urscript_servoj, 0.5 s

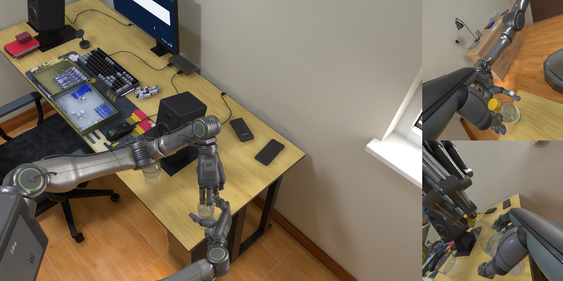R joints 71 -18 23 77 -60 -6, 652 361 118, -62 70 -34, 75 67 1, 93, tips 18 0 148, 25 111 149, 5 112 149, -15 112 145, -33 121 123. L joints 51 44 87 86 -113 -43, 651 358 224, 1 0 -100, -16 99 0, 48, tips 18 -22 148, 28 -88 149, 8 -89 149, -12 -48 78, -26 -46 71. Torso joints 594. Camera 670 -416 1415, 0 65 -76, 100 4 3
servoj([1.2356, -0.3197, 0.4057, 1.3412, -1.0513, -0.1117]) # right
rq_move(46) # right
set_thumb([0.018, 0.000, 0.148]) # right
set_index([0.025, 0.111, 0.149]) # right
set_middle([0.005, 0.112, 0.149]) # right
set_ring([-0.015, 0.112, 0.145]) # right
set_little([-0.033, 0.121, 0.123]) # right
servoj([0.8968, 0.7723, 1.5138, 1.5044, -1.9728, -0.7591]) # left
rq_move(147) # left
set_thumb([0.018, -0.022, 0.148]) # left
set_index([0.028, -0.088, 0.149]) # left
set_middle([0.008, -0.089, 0.149]) # left
set_ring([-0.012, -0.048, 0.078]) # left
set_little([-0.026, -0.046, 0.071]) # left
set_torso([0.594])

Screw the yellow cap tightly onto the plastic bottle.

servoj([1.2405, -0.2183, 0.4056, 1.3829, -1.0948, -0.1090]) # right
rq_move(45) # right
set_ring([-0.015, 0.113, 0.145]) # right
set_little([-0.033, 0.118, 0.125]) # right
servoj([0.9378, 0.8724, 1.6286, 1.5631, -1.9250, -0.4678]) # left
set_middle([0.007, -0.089, 0.149]) # left
set_little([-0.025, -0.046, 0.071]) # left
